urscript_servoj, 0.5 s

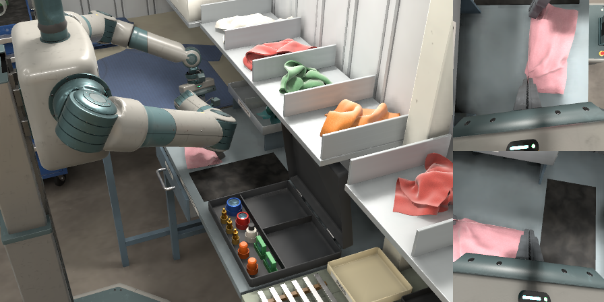R joints 60 -18 -104 67 39 -78 98, 537 254 20, 42 0 -91, 1 -100 0, 1. L joints 44 64 -69 85 90 -60 -67, 546 455 27, 5 -31 -95, -99 -17 0, 2. Torso joints 784. Base. Camera 7 -1286 1191, 28 77 -58, 94 -35 -2
servoj([1.0416, -0.3228, -1.8210, 1.1673, 0.6771, -1.3605, 1.7082]) # right
rq_move(252) # right
servoj([0.7757, 1.1142, -1.2073, 1.4785, 1.5730, -1.0393, -1.1763]) # left
rq_move(251) # left
set_torso([0.784])
set_base([0.000, 0.000, 0.0000])

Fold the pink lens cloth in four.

servoj([1.0825, -0.3218, -1.7815, 1.3125, 0.6994, -1.4906, 1.7648]) # right
rq_move(255) # right
servoj([0.7703, 1.2279, -1.1893, 1.6379, 1.5823, -1.0527, -1.1153]) # left
rq_move(255) # left
set_base([0.000, 0.000, 0.0002])
